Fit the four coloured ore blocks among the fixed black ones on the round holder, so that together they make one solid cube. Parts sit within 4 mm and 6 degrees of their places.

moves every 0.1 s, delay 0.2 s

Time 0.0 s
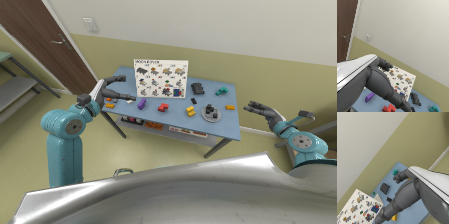C557 R596602325431521570571542557096t515488623i521606624m504606625e592594208 L462575327579539547549507413096t515512623i521394624m504394625e424606228

hold
R500501500 L500501500
R500505500e499505500 L500505500e501505500
R500511500e499511501 L500511500e502511501
R500515500e499517501 L500516500e502517501
R500519500e499520501 L500519500e502520501
R500523500e499521500 L500523500e502522499
R500527500e498521500 L500527500e502522496
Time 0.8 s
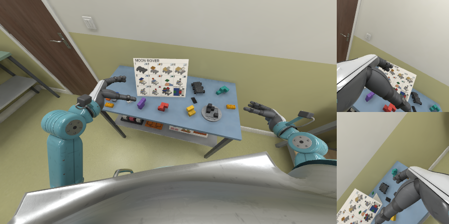C557 R596602325431521570571542557096t515488623i521606624m504606625e591594208 L462576327579539547549507413096t515512623i521394624m504394625e425606227

R500525500e498521500 L500525501e501521498
R500523500e499520501 L500523501e501521499
R500520501e500519501 L500520500e501521501
R500520500e500519500 L500520500e501521501
R500521500e499519500 L500521500e501521501
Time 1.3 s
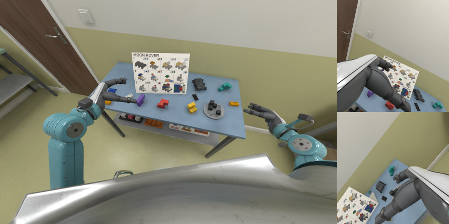C557 R597604323431521570571542557096t515488623i521606624m504606625e591593206 L462577326579539547549507413096t515512623i521394624m504394625e426607225

R500520500e499519500 L500520500e500521501
R500521500e499519500 L500521500e500521501
R500520500e500519500 L500520500e500521502
R500521500e499519500 L500521500e501522501
R500521500e499519500 L500521500e501522501
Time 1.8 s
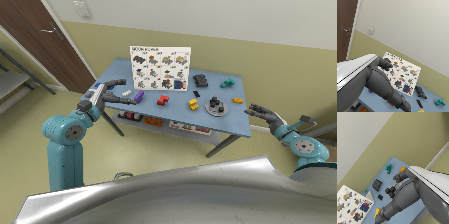C557 R597604321431521570571542557096t515488623i521606624m504606625e591593204 L462577324579539547549507413096t515512623i521394624m504394625e427607223

R500522500e499519500 L500522500e501522500
R500521500e499519500 L500522500e500521501
R500520500e499519500 L500521500e500521501
R500521500e499518500 L500521500e501521501
R500522500e499518500 L500521500e501521501
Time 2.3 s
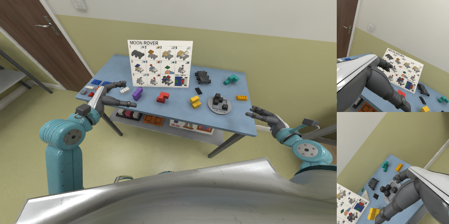C557 R597603319431521570571542557096t515488623i521606624m504606625e591591201 L463577321579539547549507413096t515512623i521394624m504394625e428607220

R500522500e499518500 L500522501e502522501
R500520500e500518500 L500522501499500500500e502522502
R500519500e499517500 L500524502e501521502
R500518500e500517500 L499522503499500500500e500521503
R500514500e500516500 L499518502498500499500e500521506
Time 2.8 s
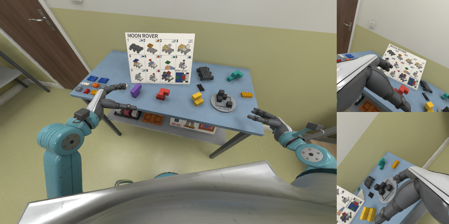C557 R598603315431521570571542557096t515488623i521606624m504606625e591590198 L463577318579539547549507413096t515512623i521394624m504394625e429607217

R500508500e501510500 L500512501e500514505
Le500506501
R500501499
hold
hold
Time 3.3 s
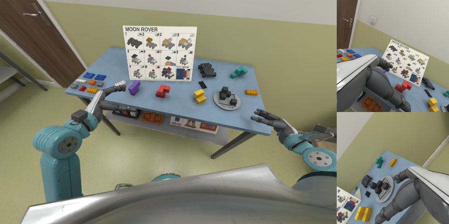C557 R598601312431521570571542557096t515488623i521606624m504606625e592588195 L464577315579539546549505413096t515512623i521394624m504394625e429607216

hold
hold
B501494498
B502484495
B503472492
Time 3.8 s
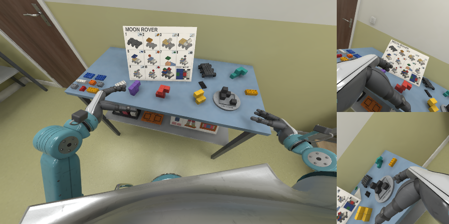C557 R598601312431521570571542557096t515488623i521606624m504606625e591588195 L464577316579539546549505413096t515512623i521394624m504394625e429607216

B504461489
B505451487
B506444485
B506440483
B506439482
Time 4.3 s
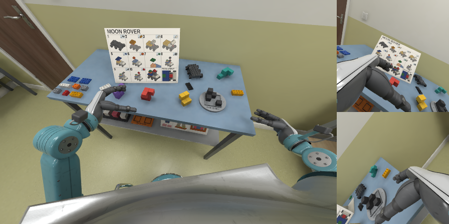C557 R598601312432521570571542557096t515488623i521606624m504606625e589588195 L464577316580539546549505413096t515512623i521394624m504394625e426607215

R500500500 B506440483
B506443484
B505448485
B504456487
B503466490
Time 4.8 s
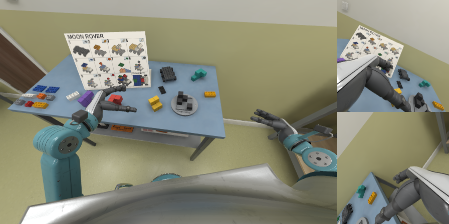C557 R598601312431521570571542557096t515488623i521606624m504606625e588588195 L464577316579539546549505413096t515512623i521394624m504394625e426607215

B503477493
B502488497
hold
hold
hold
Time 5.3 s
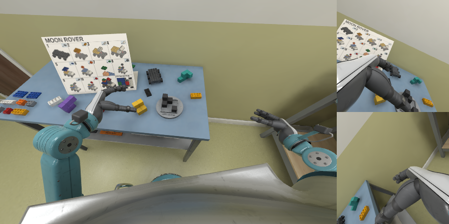C557 R598601312431521570570542557096t515488623i521606624m504606625e591588195 L464577316579539546549505413096t515512623i521394624m504394625e429607216

hold
hold
hold
R499500500
R495500502500498499500t500506501i500494501m500494500
R489499504500495498500t500511501i500489501m500488500
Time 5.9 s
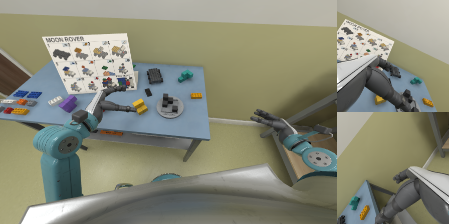C557 R598601312431521570571542557096t515488623i521606624m504606625e591588195 L464577316579539546549505413096t515512623i521394624m504394625e429607216

R479498509500491497500t500511501i500488501m500488500
R469498513500487496500t500512500i500488500m500488500
R460498516501484494500t500512500i500489500m500488500
R455498518501481493500t500503500i500499500m500499500
R453497519501480493500t500513500i500493500m500495500
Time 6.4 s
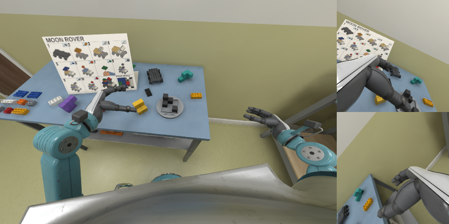C557 R589601316424524561565539566077t515501624i521592626m504593625e595588199 L464577316579539546549505413096t515512623i521394624m504394625e429607216

R453497519501481493500t500504500i500496500m500496500
R453497518502481494500t500507500m500496500
R452497518503481494500t501517498i500488499m500492499
R452497519503481493500t500499500i500500499m500498500
R452497519503481493500i500502500
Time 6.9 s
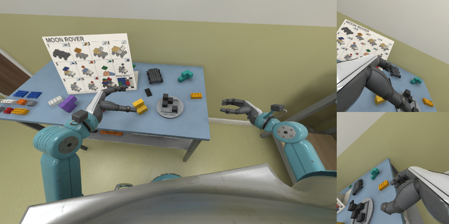C557 R563600324411533532542530586056t515512625i521583626m504584625e604592216 L464577316579539547549505413096t515512623i521394624m504394625e429607216

R451498519504481494500
R450498519504481494500t500495500
R451497518504481494500m500501500
R451497518505482495500
R451498519505482495500
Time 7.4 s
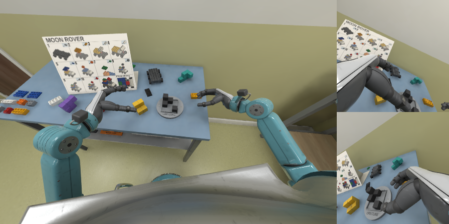C557 R537599333410543502512521597056t515512624i521582625m504582625e605594244 L464577316579539547549505413096t515512623i521394624m504394625e429607216

R452497518506482495500
R453497518506482496500
R453497518506482496500
R453497518506482496500
R453498517506482497500
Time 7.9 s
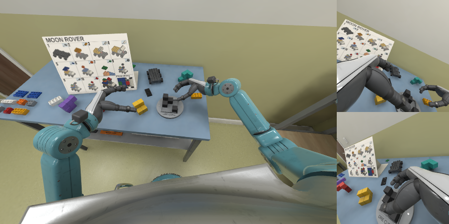C557 R511598342418553476479512597057t515511624i521582626m504583625e593593271 L464577316579539547549505413096t515512623i521394624m504394625e429607216

R453500516507482497500
R453502514507483498500
R455505509506486498500
R460509505505489498500
R473510501503493499500
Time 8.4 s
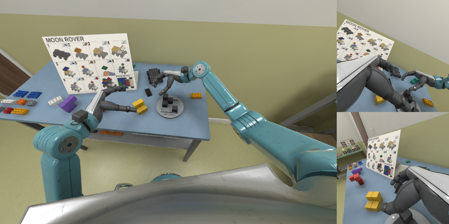C557 R486599350433561457448503585057t515511624i521582626m504583625e570585292 L464577316579539547549505413096t515512623i521394624m504394625e429607216

R485509498502497500500
R494505498
hold
hold
hold
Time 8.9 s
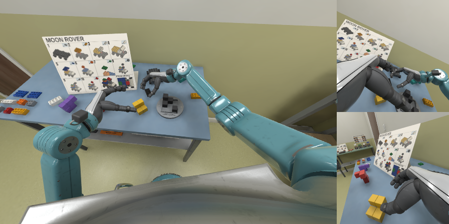C557 R474603351440564452438500578057t515511624i521582626m504583625e558581296 L464577316579539546549505413096t515512623i521394624m504394625e429607216

hold
R498505498t500505500i500495500m500495500
R494510496
R490515494t500505500i500495500m500495500
R487518491t500504500i500495500m500495500
R487519490t500504500i500495500m500495500
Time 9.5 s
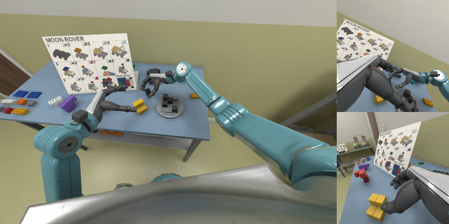C557 R473605350440564453438500579050t515514624i521579626m504579625e558582295 L464577316579539546549505413096t515512623i521394624m504394625e429607216

R487517490500501500500t500504500i500494500m500495500
R489514492t500504500i500494500m500495500
R492510494t500504500i500494500m500495500
R495507496t500504500i500494500m500495500
R497505498t500504500i500494500m500495500
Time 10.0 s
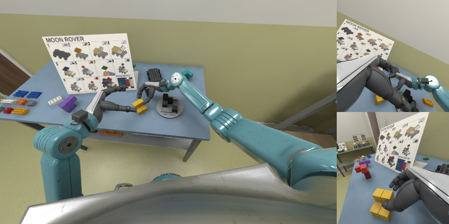C557 R466614345439564453439500579037t516519624i521571626m504572625e554586291 L464577316579539546549505413096t515512623i521394624m504394625e429607216

Rt500505500i500494500m500495500
Rt499505500i500494500m500495500
Rt499500500i500499500m500495500
R500500500m500497500
Rt500508498i500494498m500498499
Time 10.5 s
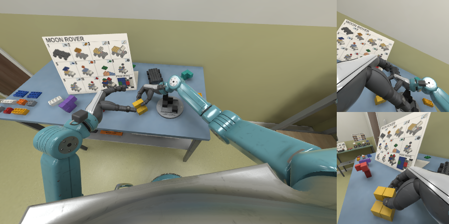C557 R464616344439564453439500579025t516524625i521564626m504565626e552586291 L464577316579539546549505413096t515512623i521394624m504394625e429607216

Rt501516496i500490497m500498498
Rt502521495i499487496m500496498
Rm500495498
Rt502518495
hold
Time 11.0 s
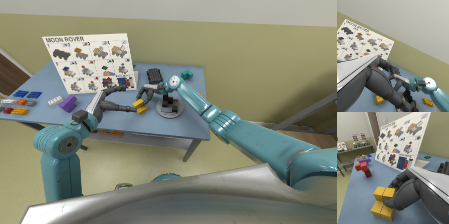C557 R464616344439564453439500579023t515526624i521562626m504564625e552586291 L464577316579539546549505413096t515512623i521394624m504394625e429607216

hold
R500495500
R501488500
R503477501500501500500
R508470501500504500500
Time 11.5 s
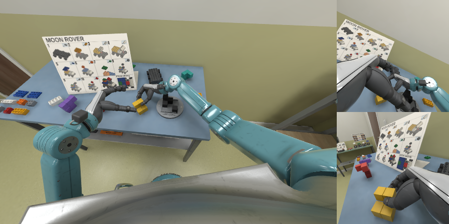C557 R465615344439564453439500579022t515526624i521563626m504564625e553586291 L464577316579539546549505413096t515512623i521394624m504394625e429607216

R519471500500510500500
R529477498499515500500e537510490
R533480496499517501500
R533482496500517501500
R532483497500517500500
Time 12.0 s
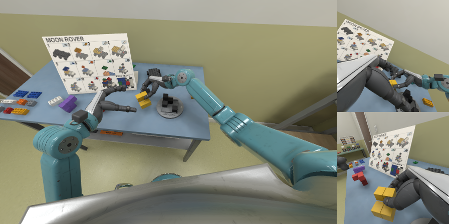C557 R472602344434565462451500587022t515526624i521563626m504564625e564588289 L464577316580539546549505413096t515512623i521394624m504394625e429607216

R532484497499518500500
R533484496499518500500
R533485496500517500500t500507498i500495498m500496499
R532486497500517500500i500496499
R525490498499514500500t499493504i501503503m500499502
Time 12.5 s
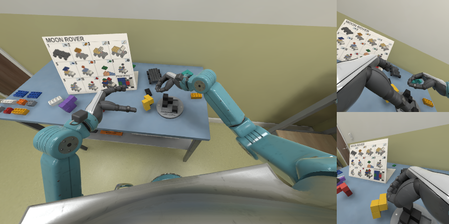C557 R491592343424564489485500599000t517541620i520552623m504559624e578594279 L464577316580539546549505413096t515512623i521394624m504394625e429607216

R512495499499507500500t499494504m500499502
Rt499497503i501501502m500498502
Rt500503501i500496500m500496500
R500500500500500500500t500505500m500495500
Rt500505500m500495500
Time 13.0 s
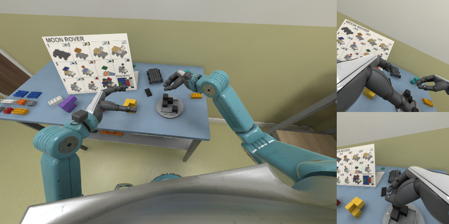C557 R500588343423564501502500600004t515536624i521554626m504556626e582596274 L464577316579539546549505413096t515512623i521394624m504394625e429607216

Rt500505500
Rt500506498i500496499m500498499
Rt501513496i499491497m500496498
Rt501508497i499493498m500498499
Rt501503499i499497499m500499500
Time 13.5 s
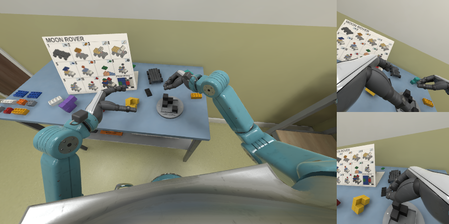C557 R500588343423564501502500600000t515541624i521551626m504550625e582596274 L464577316579539546549505413096t515512623i521394624m504394625e429607216

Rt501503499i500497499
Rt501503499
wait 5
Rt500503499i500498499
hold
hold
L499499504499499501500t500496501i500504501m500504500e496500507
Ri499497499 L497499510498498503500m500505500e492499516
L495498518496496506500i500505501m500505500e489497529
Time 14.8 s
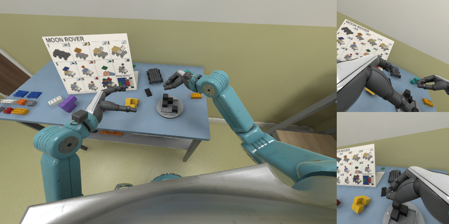C557 R500588343423564501502500600000t515541624i522551626m504549625e582596274 L464577316579539546549505413096t515512623i521394624m504394625e429607216

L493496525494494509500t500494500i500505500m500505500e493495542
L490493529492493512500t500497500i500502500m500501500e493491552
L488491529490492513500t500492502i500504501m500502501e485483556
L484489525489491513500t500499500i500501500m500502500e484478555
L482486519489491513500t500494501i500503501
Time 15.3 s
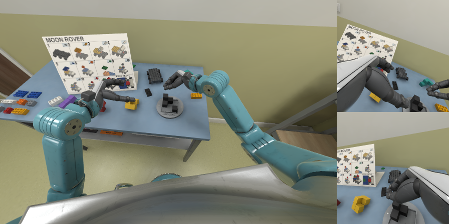C557 R500588343423564501502500600000t515541624i521551626m504549625e582596274 L460576326569553548555504417088t515504624i521402625m504401625e425605234

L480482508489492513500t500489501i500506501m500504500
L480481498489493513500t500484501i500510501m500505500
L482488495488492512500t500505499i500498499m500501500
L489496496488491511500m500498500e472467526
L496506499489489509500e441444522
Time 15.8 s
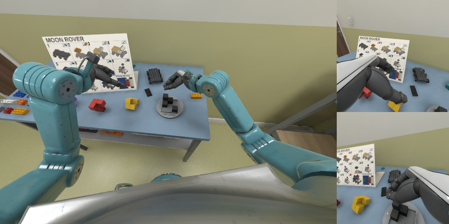C557 R500588343423564501502500600000t515541624i521551626m504549625e582596274 L449569333546577544567502426071t515493626i521409627m504405626e419593259

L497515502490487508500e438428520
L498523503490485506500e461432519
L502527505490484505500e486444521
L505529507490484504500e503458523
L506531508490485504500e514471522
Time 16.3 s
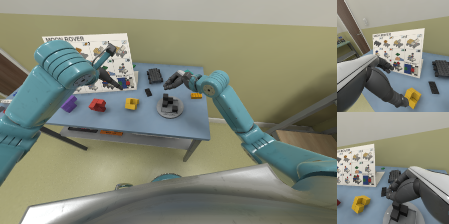C557 R500588343423564501502500600000t515541624i521551626m504549625e582596274 L446574333523591535582502442085t515503625i521403626m504403626e398564272

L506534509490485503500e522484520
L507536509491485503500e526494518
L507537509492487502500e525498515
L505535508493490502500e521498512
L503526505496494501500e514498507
